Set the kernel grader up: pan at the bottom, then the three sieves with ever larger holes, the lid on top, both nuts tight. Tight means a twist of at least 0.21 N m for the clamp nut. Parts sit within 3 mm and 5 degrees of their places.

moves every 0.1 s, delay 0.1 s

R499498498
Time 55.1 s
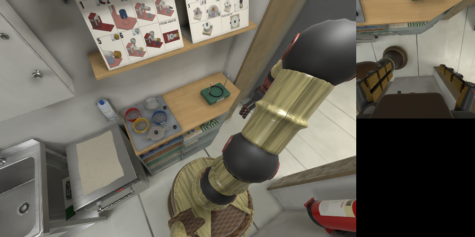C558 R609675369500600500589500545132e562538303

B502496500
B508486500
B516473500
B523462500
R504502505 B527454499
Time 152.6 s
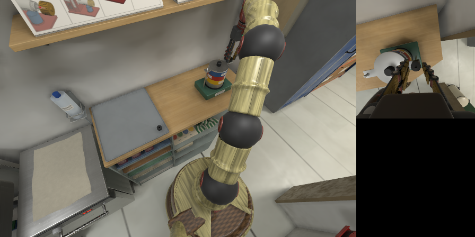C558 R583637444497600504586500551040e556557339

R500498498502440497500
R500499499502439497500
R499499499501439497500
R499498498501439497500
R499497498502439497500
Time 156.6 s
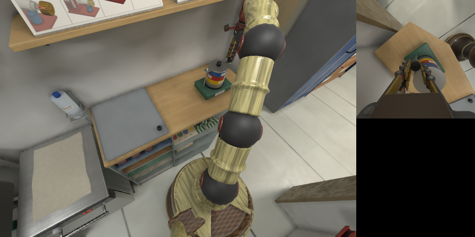C558 R583637444498600504480504402028e556557339

R499499498499561503500
R499499498498561503500
R499499499498561504500
R499498499498557504514
R499498498499536503512
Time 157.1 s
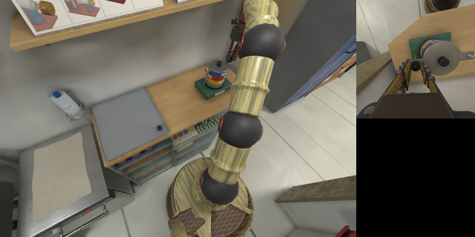C558 R583638444498600504401499486028e556557340

R499498498500513502500
hold
R499498498500500501500
hold
R500498499
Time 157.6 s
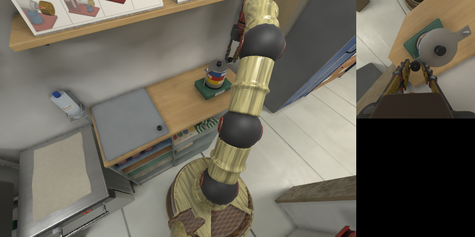C558 R583638444498600504400497507040e556557340

hold
hold
hold
R500498498501475499500
R500497498502450498500
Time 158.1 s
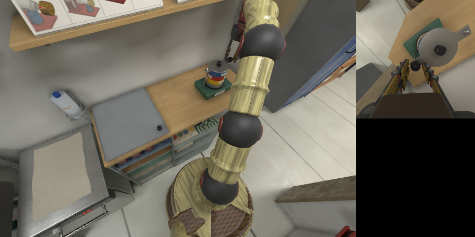C558 R583638444497600504400497507040e556557340

R500497498502440497500
R500498499502439497500
R499498499502439497500
R499498498501439497500
R499498498501439497500
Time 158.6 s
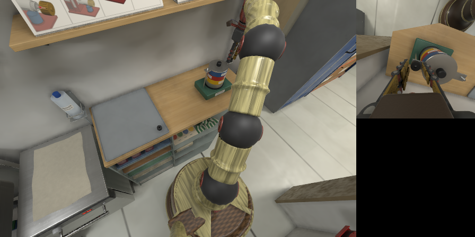C558 R583638444497600505451503413040e556557339

R500498498502439497500
R500498498502439497500
R500498498502439497500
R499498498502439497500
R499498498502439497500
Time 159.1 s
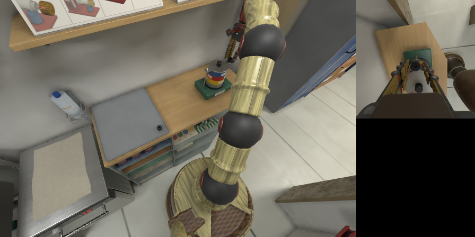C558 R583638444497600505558505418040e556557339

R500498498501439497500
R500498499501439497500
R500498499502440497500
R499498498502440497500
R499498498502439497500
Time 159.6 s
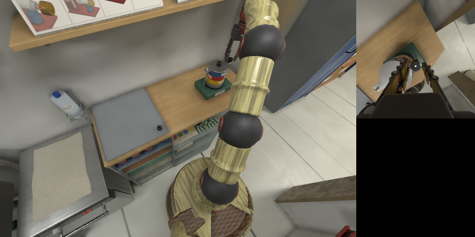C558 R583638444497600504600503505040e556557339

R499498498502439497500
R500498498502439497500
R500498498502439496500
R500498499502439496500
R499498499502439497500
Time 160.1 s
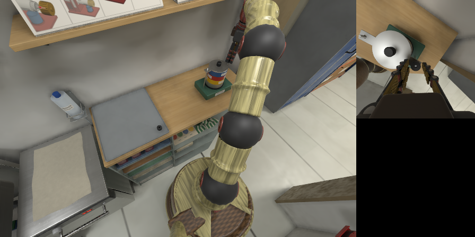C558 R583638444498600505529496596040e556557339

R499498498501439497500
R500498498501439497500
R499498498502439497500
R499498498502443498460
R499497498501464498500
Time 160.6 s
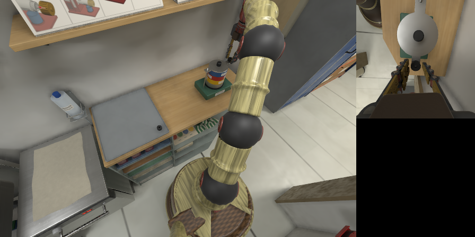C558 R583638444497600504426495568040e556557339

hold
R500498499500498500500
hold
Re501499504
hold
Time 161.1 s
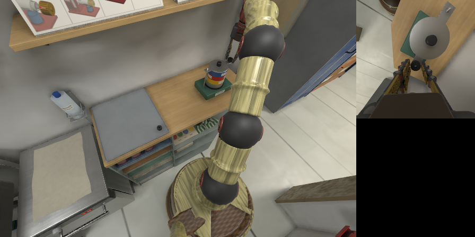C558 R583638444497600504413496550029e556557340

hold
hold
hold
hold
hold
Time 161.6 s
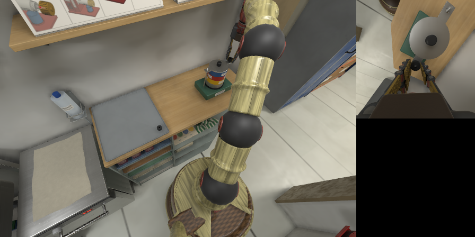C558 R583638444497600504414496550028e556557340

R499498497500525501500
R499498497499550502500
R499498498499561503500
R499498498499561504500
R499498498499561504500
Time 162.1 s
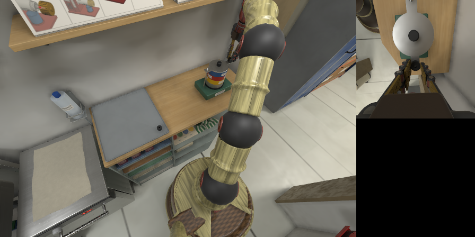C558 R583638444498600504476496597028e556557339

R499498498499561504500
R499498498499561504500
R499498498499561503500
R499498498498561503500
R499498498498561504500
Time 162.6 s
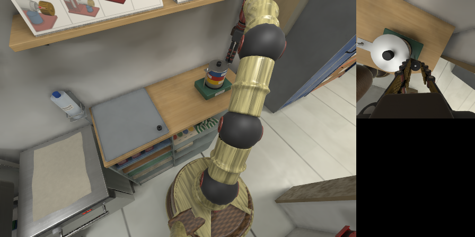C558 R583638444499600505577498564028e556556339

R499498498498561505500
R499498498499561505500
R499498498499561504500
R499498498499561504500
R499498499499561505500
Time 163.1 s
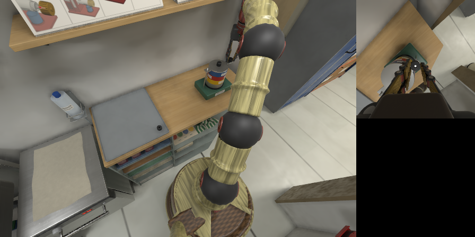C558 R583638444499600504595502470028e555556339

R500498499500561505500
R500498499500561504500
R500498498500561504500
R500498498500561504500
R500498498500561503500
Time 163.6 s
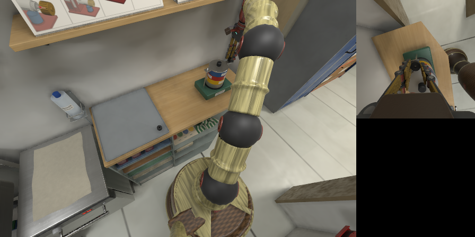C558 R583638444497600504503504400028e556557340

R500498498500561503500
R500498498499561503500
R500498499498561503500
R500498499498561503500
R500498498498561503500
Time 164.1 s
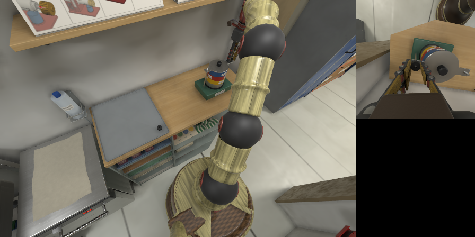C558 R583638444498600505411500454028e556557339

R500498498499557504515
R500498498499536503512
R500498498499514502500
hold
hold
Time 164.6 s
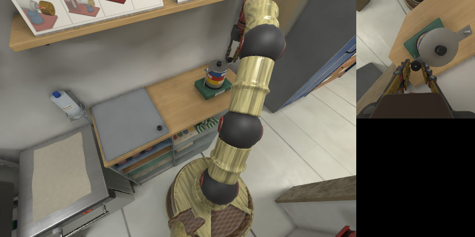C558 R583638444498600504400497507037e556557339

hold
hold
hold
hold
R499498499501475499500
R498498498502450497500
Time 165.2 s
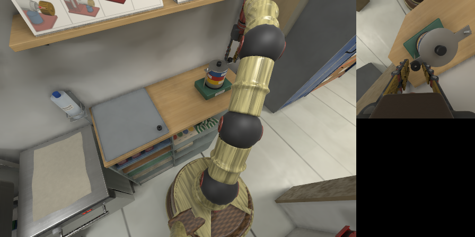C558 R583638444497600504400497503040e556557340

R499498498502440497500
R499498498501439497500
R500498498501439497500
R499499499502439497500
R499498498502439497500
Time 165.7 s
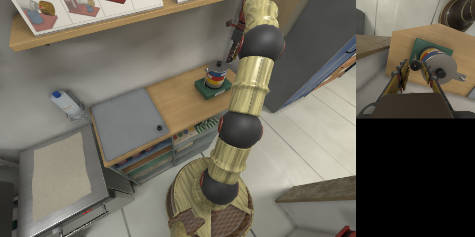C558 R583638444498600504452502412040e556557339

R500498498502439497500
R500498498501439497500
R500498498501439497500
R499498499501439497500
R499498498502440497500
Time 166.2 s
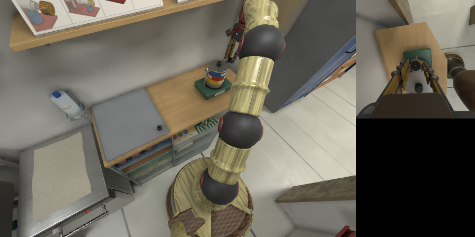C558 R583638444497600504558505419040e556557340

R499498498502440497500
R500497498502439497500
R500498498501439497500
R500499499501439497500
R499499499502439497500
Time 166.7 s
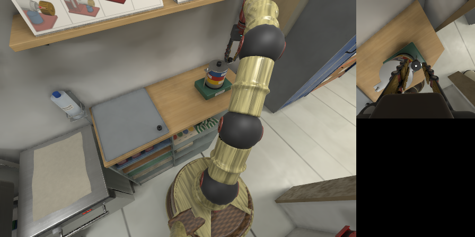C558 R583638444497600504599502516040e556557340

R499497498502439497500
R500497498502439497500
R500497498502439497500
R500499499502439497500
R499498499502439497500
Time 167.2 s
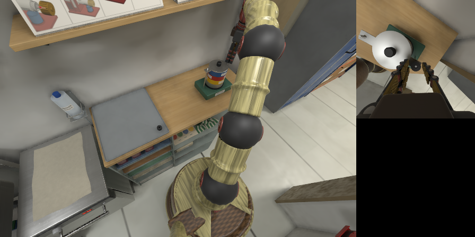C558 R583638444497600504528497596040e556557339

R499498498501440497500
R499498498502440496500
R500498498502439497500
R499498498502443497460
R500498498501464498500
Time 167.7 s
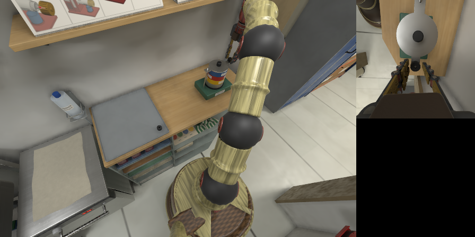C558 R583638444497600504426495568040e556557339

Re501500507
R499498499500498500500
hold
hold
R499498498
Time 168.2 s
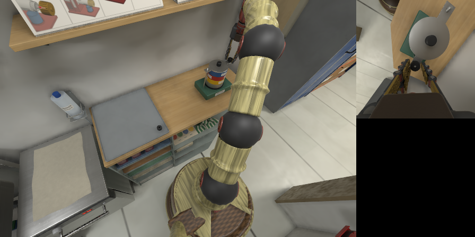C558 R583638444498600504414496550029e556557340

hold
hold
hold
hold
hold
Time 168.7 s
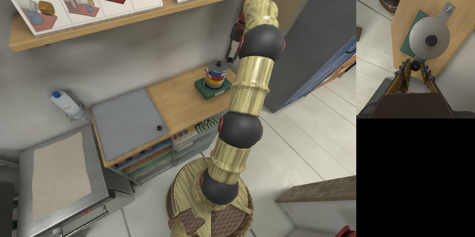C558 R583638444498600504414496550028e556557340

R499498498500525501500
R499498498499550503500
R499498498499560504500
R499498498499560504500
R499498498499561504500
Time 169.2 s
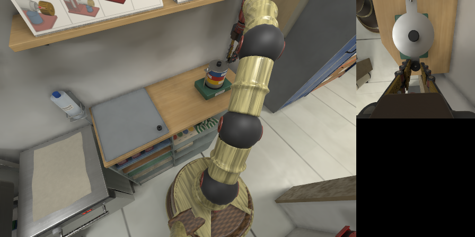C558 R583638444498600504465496594028e556557339

R499498498499561504500
R499498498499561504500
R499498498499561503500
R498498498499561503500
R498498498498561504500
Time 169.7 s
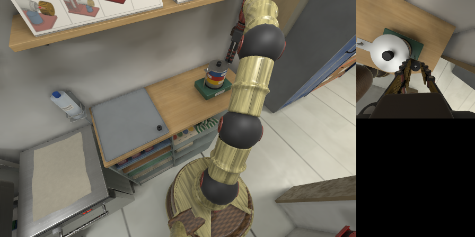C558 R583638444499600505577497564028e555556339

R498498498498561505500
R499498498498561505500
R498498498499561504500
R498498498499561504500
R498498498499561505500
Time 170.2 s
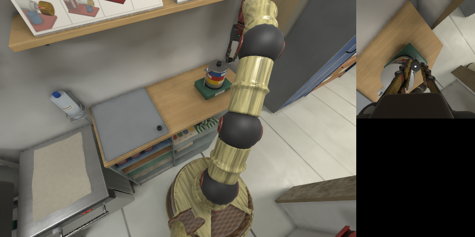C558 R583638444500600504595501470028e555557339

R498498498500561506500
R498498498500561505500
R498498498500561504500
R498498498500561504500
R498498498500561504500
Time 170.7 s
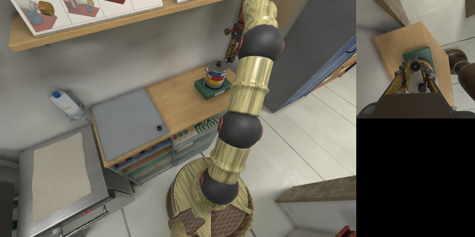C558 R583638444499600503503503400028e555557340

R498498498500561504500
R498498498500561504500
R498498499499561504500
R498498499498561504500
R499498499498561504500
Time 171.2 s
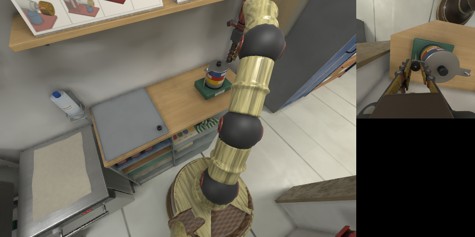C558 R583638444498600505411501454028e555557340

R499498499499557504515
R499498498499536503512
R499498498500514502500
hold
hold
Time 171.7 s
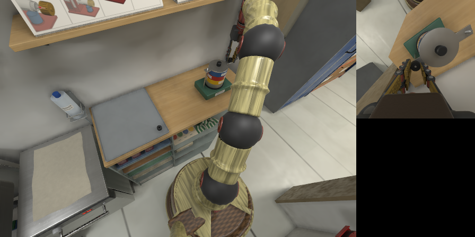C558 R583638444499600505400498507030e555557339

hold
hold
hold
hold
hold
R499487498500500500506
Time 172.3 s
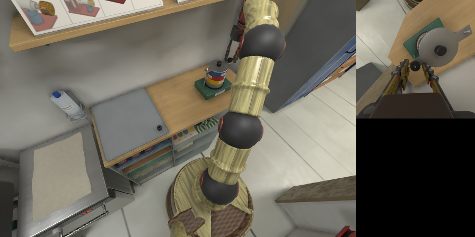C558 R583638444498600505400497507040e556557339

R497476497500499500500
R491472490500498500500
R482477480500496500500
R472485469500490499500
R464493462500484499500
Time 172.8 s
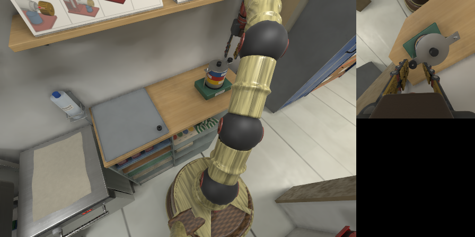C558 R577629438497600505400497502046e551549331

R461500459499479499500
R461503461499475499500
R462505462499471499500
R461507462498468499500
R461508461498465499500
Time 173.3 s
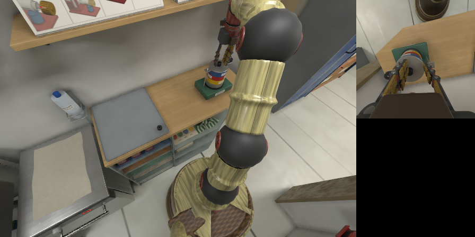C558 R557630419498600503409500458046e542538313

R461510462498463499500
R461510463498462499500
R460511464498461499500
R459512465498460500500
R459513464498460500500
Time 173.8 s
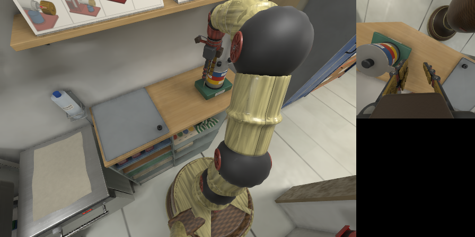C558 R539636402500600500450500413046e536534302

R460514465498461501500
R460515465498461501500
R460515466498462501500
R460515467498462501500
R460516467497464501500
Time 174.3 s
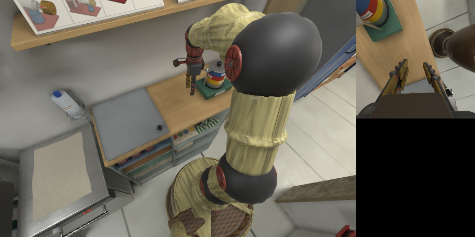C558 R515645383501600498527497404046e531531290

R460516467497466502500
R460517468498469502500
R461518468498472502500
R461519468498476502500
R461520469498480502500
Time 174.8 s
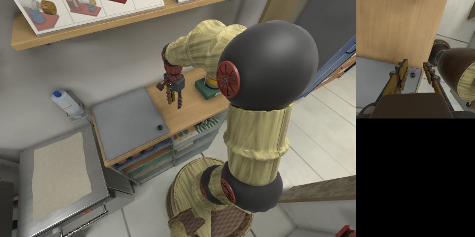C558 R494655366502600495576495435046e527532287

R462522470499486502500
R465523473499491502500
R473524478
R481523485
R490518492
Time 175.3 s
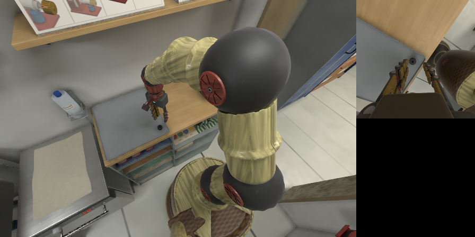C558 R476668353503600494587495452046e521534289

R497511497
R500504499500500501500
hold
R501499500
hold
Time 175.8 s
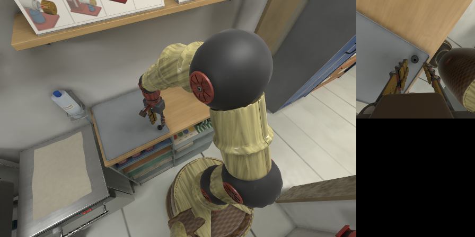C558 R474672352502600494587495452046e519535290

hold
hold
R502499500
R503499501
hold
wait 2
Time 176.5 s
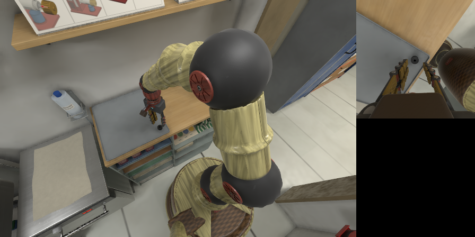C558 R474673352502600494587495452046e519535291

R502509500
R502520500
R502525500
R501522500
R501517499
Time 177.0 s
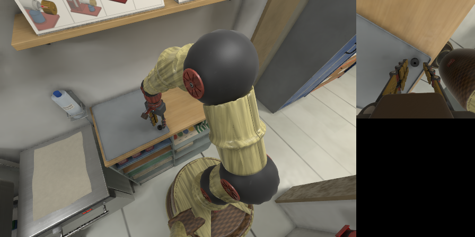C558 R475681352502600493587495452046e516538296

R502511499
R501504500
hold
hold
R502499499500501500460
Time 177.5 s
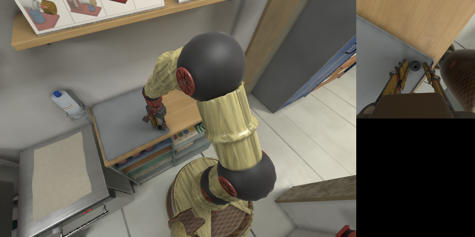C558 R475686352502600494587495452046e514539298

R502499499500501500460
R501498500500500500460
R501498500
hold
R501499499501500500460
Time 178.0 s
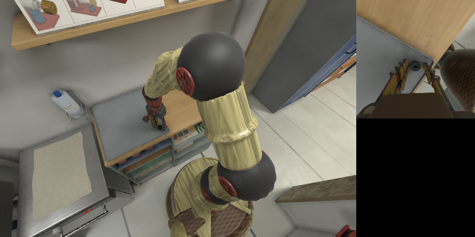C558 R475686352502600494587495451041e514539298

R501498499501500500463
hold
hold
hold
hold
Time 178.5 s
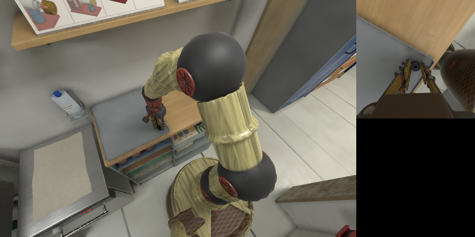C558 R475685352502600494587495451028e514539297

hold
R503487501
R505474504500499501500
R514463512500494501500
R524461520499486500500
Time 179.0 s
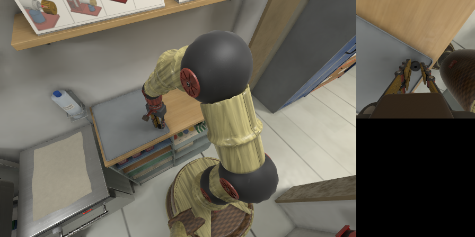C558 R476679353501600495588496452028e519536293

R531463528499476499500
R534467532500467499500
R534471533501460499500
R534473531501455499500
R532475529501452499500
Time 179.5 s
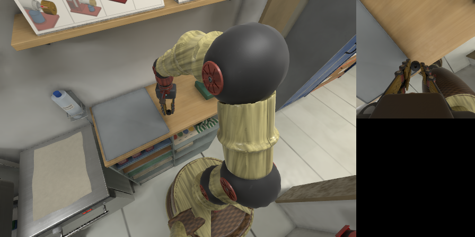C558 R492661368503600496600497505028e525533291

R531477527501451499500
R529478527501451499500
R528479526501451499500
R528480526501451499500
R528480526501452499500
